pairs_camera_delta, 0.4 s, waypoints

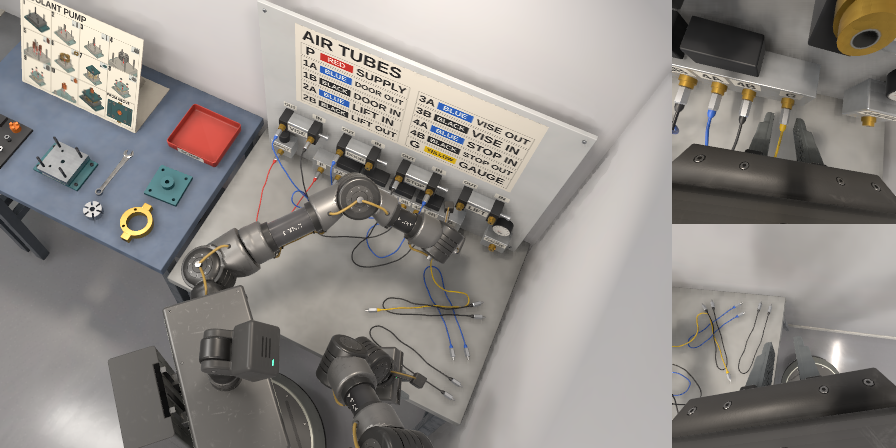R 150 360 1407, 43 45 78, -12 89 -44, 28. L 305 29 1792, 21 -7 98, 89 42 -16, 28. Base. Camera 1692, 5 -44 -90

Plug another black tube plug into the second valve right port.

R: position x=+0 y=+0 z=+0 | L: position x=-13 y=+35 z=-86 rotation rx=+0.6 ry=+5.7 rz=+10.2 | base forward=+0 left=+0 turn_left=+0.0
